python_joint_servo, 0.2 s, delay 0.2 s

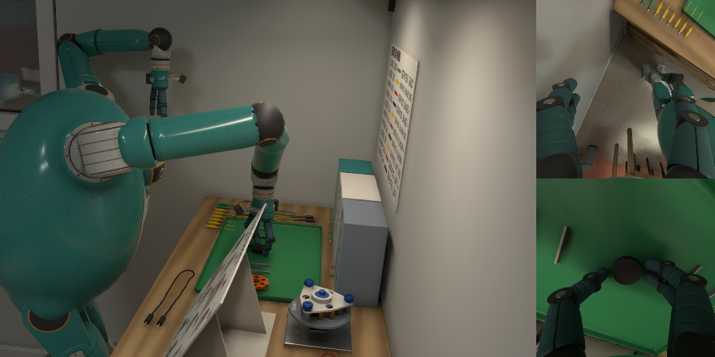R joints 112 34 -112 92 -76 55 155, 459 -39 20, 0 0 -100, -15 99 0, 50, tips 0 -33 145, 12 34 146, -12 34 146. L joints 89 123 -51 132 -55 97 -53, 253 375 299, 0 0 -100, 0 -100 0, 126, tips 0 75 145, 12 -74 147, -12 -74 147. Torso joints 468. Base. Camera -59 -1386 691, 35 88 -31, 94 -34 7
right.servo_j([1.948, 0.593, -1.956, 1.611, -1.324, 0.951, 2.702])
right.gripper.move(0.050)
right.move_thumb(0.000, -0.033, 0.145)
right.move_index(0.012, 0.034, 0.146)
right.move_middle(-0.012, 0.034, 0.146)
left.servo_j([1.548, 2.142, -0.895, 2.308, -0.968, 1.688, -0.919])
left.gripper.move(0.126)
left.move_thumb(0.000, 0.075, 0.145)
left.move_index(0.012, -0.074, 0.147)
left.move_middle(-0.012, -0.074, 0.147)
torso.move(0.468)
base.move(0.000, 0.000, 0.000)

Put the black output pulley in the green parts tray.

right.servo_j([1.999, 0.634, -1.947, 1.662, -1.298, 0.986, 2.741])
right.gripper.move(0.039)
right.move_index(0.012, 0.032, 0.146)
right.move_middle(-0.012, 0.032, 0.146)
left.servo_j([1.549, 2.143, -0.894, 2.309, -0.966, 1.689, -0.918])
